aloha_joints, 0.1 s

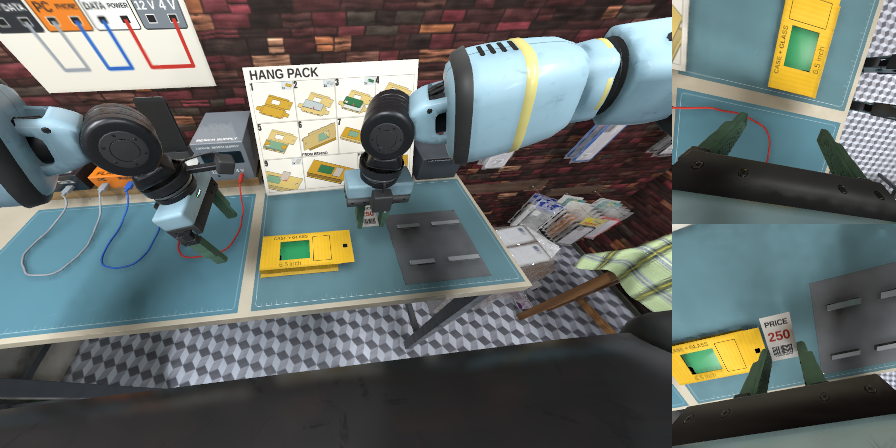R joints 139 27 -116 106 106 -70 72, 473 -111 81, 0 0 -100, 0 -100 0, 36. L joints 143 45 -121 113 110 -62 -31, 464 181 91, 0 -21 -98, -100 0 0, 97. Torso joints 409. Base. Head -6 52. Camera 187 -8 447, 61 -7 -79, -11 -99 0
[2.492, 0.786, -2.108, 1.976, 1.911, -1.090, -0.544, 0.89, 2.423, 0.467, -2.031, 1.846, 1.846, -1.228, 1.248, 0.32, 0.409, 0.000, 0.000, 0.000, -0.106, 0.906]

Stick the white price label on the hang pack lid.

[2.497, 0.788, -2.105, 1.978, 1.913, -1.093, -0.543, 0.89, 2.412, 0.342, -2.018, 1.837, 1.853, -1.189, 1.357, 0.30, 0.407, 0.000, 0.000, 0.000, -0.106, 0.906]
